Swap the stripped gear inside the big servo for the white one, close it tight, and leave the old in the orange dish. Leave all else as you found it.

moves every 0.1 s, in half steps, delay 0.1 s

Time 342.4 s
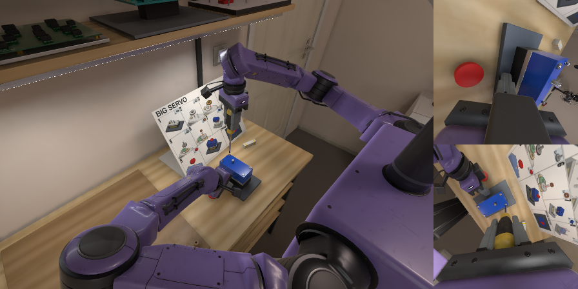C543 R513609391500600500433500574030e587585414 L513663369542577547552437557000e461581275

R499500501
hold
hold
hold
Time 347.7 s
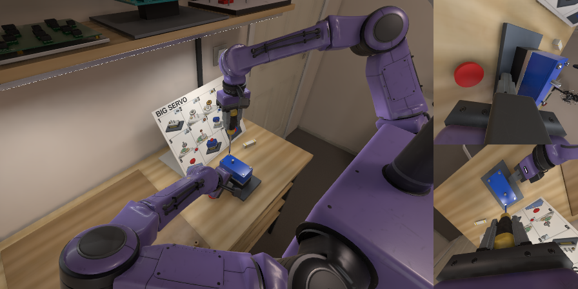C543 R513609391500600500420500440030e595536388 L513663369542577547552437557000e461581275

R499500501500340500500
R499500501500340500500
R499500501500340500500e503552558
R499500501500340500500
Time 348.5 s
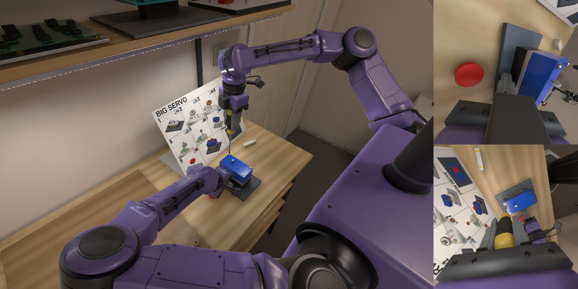C543 R513609391500600500571500430030e595552405 L513663369542577547552437557000e461581275

R499500501500340500500
R499500501500340500500e491564533
R499500501500340500500
R499500501500340500500e489564526
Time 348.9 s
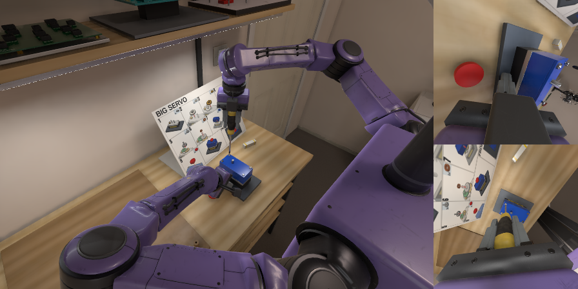C543 R513609391500600500600500508030e594561410 L513663369542577547552437557000e461581275

R500500503500340500500
R500502500500340500500e486564517
R500502500500340500500
R500502500499338499500e482568510
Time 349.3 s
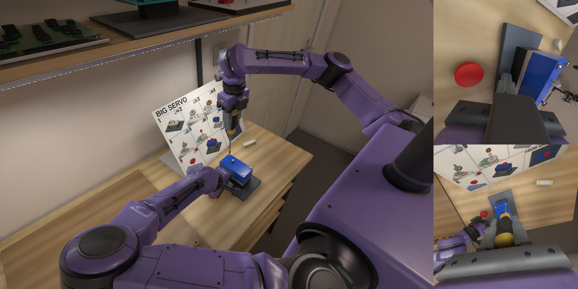C543 R513609391500600500559500580030e592571413 L513663369542577547552437557000e461581275

R499500501499338499500
R499500501499340499500
R497500503500340500500
R499502501499340501500
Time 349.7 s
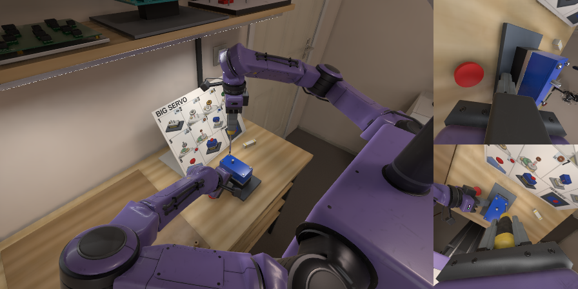C543 R513609391500600500478500598030e589580414 L513663369542577547552437557000e461581275

R499502501499348501500
R499502501500386500500
R499500501
hold
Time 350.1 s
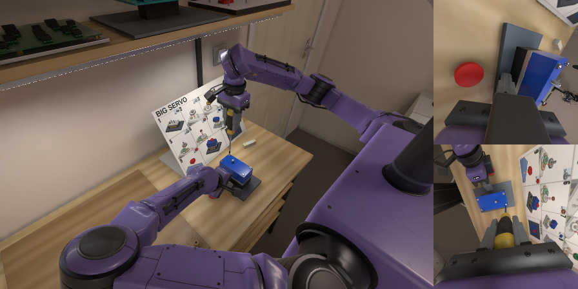C543 R513609391500600500422500562030e587586414 L513663369542577547552437557000e461581275

hold
hold
hold
R500512500
R500520500500506500500
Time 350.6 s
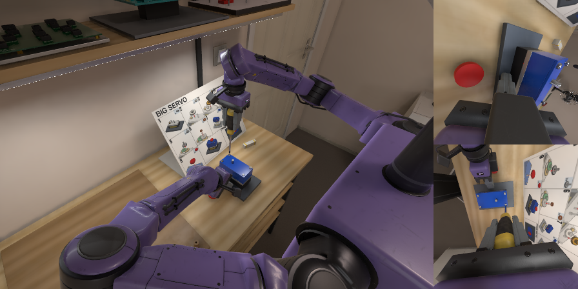C543 R513609391500600500419500559030e587587414 L513663369542577547552437557000e461581275

R500522500500546500500
R500514503500592500500
R500508503500632500500e517454505
R500506503497652500500e518448504
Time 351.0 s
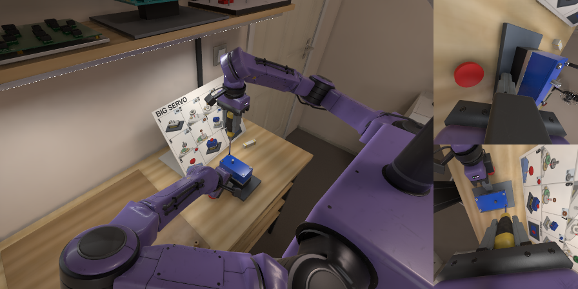C543 R513611391500600501438499578030e589584414 L513663369542577547552437557000e461581275

R499506504499660499500
R499506504499660499500
R500506503499662499500e517438494
R500506503499662499500
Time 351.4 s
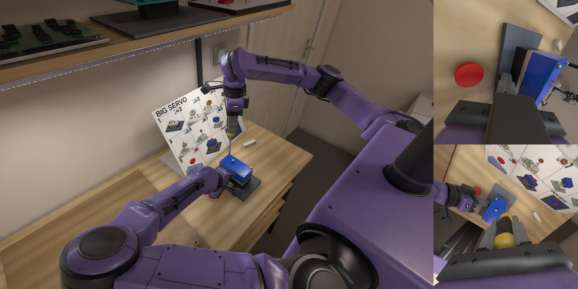C543 R513611391499600500516500599030e592575414 L513663369542577547552437557000e461581275

R500506503499662499500
R499506501499662499500e512440484
R499506501499662499500
R499506501499662499500
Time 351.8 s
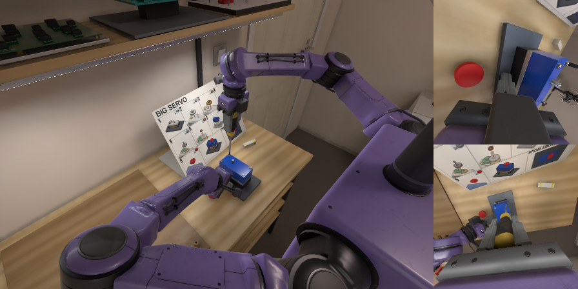C543 R513611391499600501585500553030e594565412 L513663369542577547552437557000e461581275

R499506501499662499500e508442474
R500506503499662499500
R500506503499662499500e506446470
R500506503497662500500
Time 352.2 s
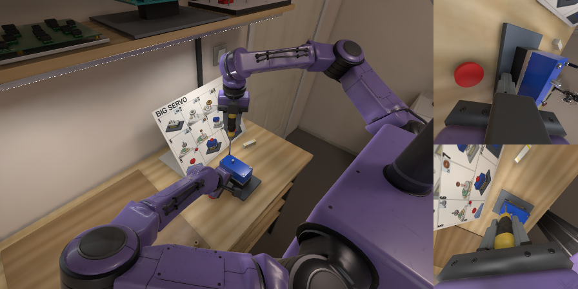C543 R513611391500600501596501471030e595556408 L513663369542577547552437557000e461581275

R500506500499662499500
R500506500499662499500e500444456
R500506500499664499500
R500506500499664499500e497450451
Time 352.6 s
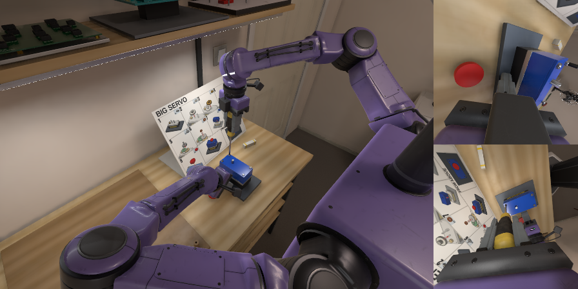C543 R513611391500600500540501409030e596547401 L513663369542577547552437557000e461581275

R500506500499662499500
R499506501499662499500
R499506501499662499500e489456437
R499506501499662499500
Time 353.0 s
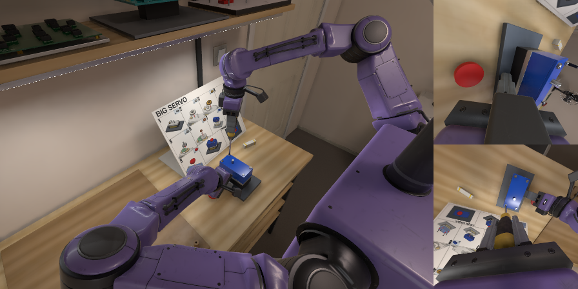C543 R513611391500600500457500410030e595539392 L513663369542577547552437557000e461581275

R499506501500662500500
R499506501500662500500e483466428
R499506501500662500500
R499506501499662499500
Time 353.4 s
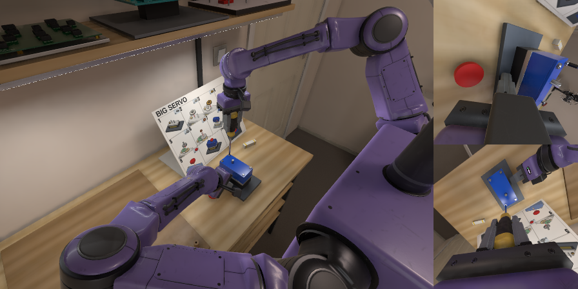C543 R513611391500600500404500473030e593533382 L513663369542577547552437557000e461581275

R499506501499662499500e476480424
R499506501500656497500
R499506501501616499500
hold
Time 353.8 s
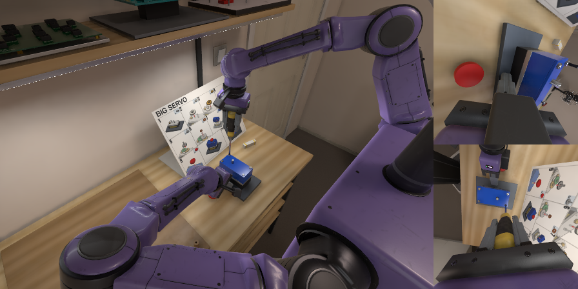C543 R513611391499600499416500554030e590530371 L513663369542577547552437557000e461581275

R500506500501530499500
hold
R500506503
hold
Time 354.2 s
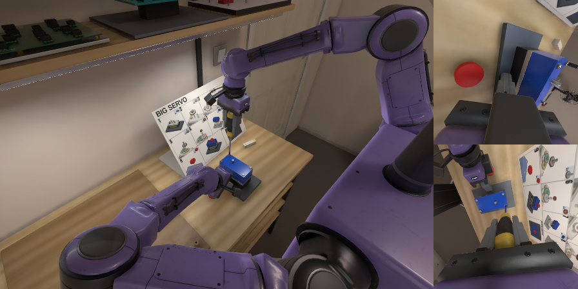C543 R513611391499600500429500570030e589530368 L513663369542577547552437557000e461581275

R500504503
R500494503
R500486503500492500500
R499484501500452500500e512502525
R500486500500404500500e517506549
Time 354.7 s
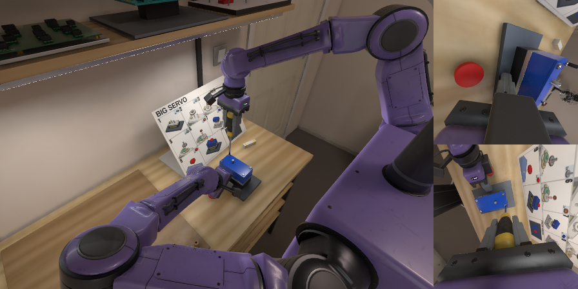C543 R513611391500600500428500569030e590530369 L513663369542577547552437557000e461581275

R500494500499368499500e518514567
R499498501499350499500
R499500501500344500500
R499500501500340500500e517530575
